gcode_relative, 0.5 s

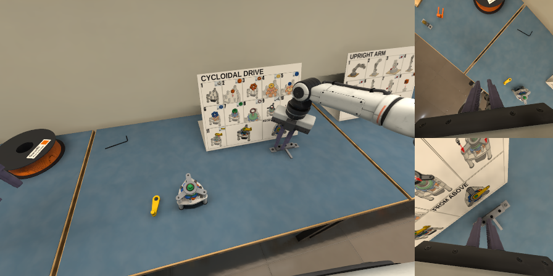R 555 -374 27, 0 -1 -100, -65 -76 0, 15. L 330 311 305, 0 0 -100, 82 -58 0, 21. Base. Head -9 48. Camera 148 -12 576, 66 -10 -74, -15 -99 0

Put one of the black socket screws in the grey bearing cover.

T1 G91 G1 X0.0 Y0.0 Z0.0 A0.0 B0.0 C0.0 S5.2
